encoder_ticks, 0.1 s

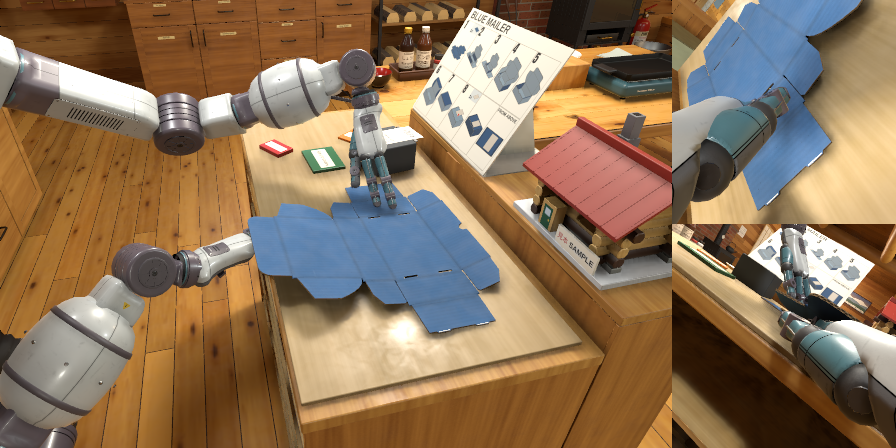R joints 26 20 -31 131 -7 -54 23, 576 -6 738, 43 16 -89, 84 30 46, 35, tips 72 128 92, 38 177 119, 7 190 126. L joints 83 22 -26 67 60 -94 -79, 890 215 810, 20 16 -97, 6 98 18, 33, tips 72 -128 92, 37 -174 124, 6 -189 126. Torso joints 384. Base. Camera 538 -760 1388, 21 79 -57, 96 -26 -1
2340,2278,1694,3538,1964,1429,2314,35,72,128,92,38,177,119,7,190,126,2988,2295,1753,2811,2734,977,1154,33,72,-128,92,37,-174,124,6,-189,126,384,0,0,2048

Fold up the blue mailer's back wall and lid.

2340,2278,1694,3538,1965,1430,2314,35,72,128,92,38,177,120,6,191,125,2987,2293,1747,2792,2731,988,1129,34,73,-128,91,38,-177,120,6,-190,126,384,0,0,2048
